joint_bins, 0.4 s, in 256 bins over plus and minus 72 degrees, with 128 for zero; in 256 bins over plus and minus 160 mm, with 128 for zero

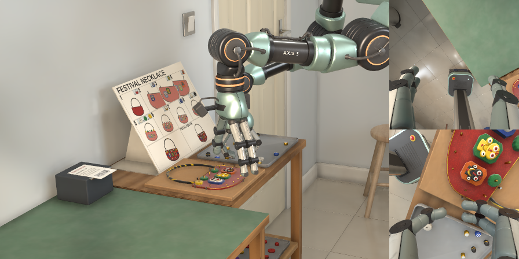R joints -13 22 90 22 -77 21, 335 -368 42, 0 0 -100, 93 -37 0, 24, tips 0 -21 129, 12 20 131, -12 20 131. L joints 41 -12 58 -9 -99 96, 614 134 244, 0 0 -100, 0 -100 0, 126, tips 0 75 145, 12 -74 147, -12 -74 147. Torso joints 945. Base. Camera 1196 1283 699, -38 -88 -29, -91 41 -4

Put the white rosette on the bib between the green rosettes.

105 141 136 139 145 126 49 128 128 128 128 128 128 128 128 128 128 128 128 128 128 128 255 128 128 128 128 128 128 128 128 128 128 128 128 128
